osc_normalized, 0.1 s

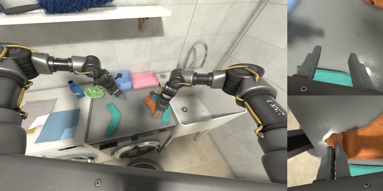R 459 -47 364, -27 29 -92, 95 -7 -30, 4. L 556 207 421, 23 -25 -94, -73 -69 0, 48. Base. Head 5 50. Camera 127 7 947, 64 6 -77, 9 -100 0

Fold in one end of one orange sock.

[0.008, -0.002, -0.004, -0.001, 0.013, 0.007, 1.00, 0.000, 0.000, 0.000, 0.000, 0.000, 0.000, 0.13, 0.000, 0.000, 0.000, 0.000, 0.000]
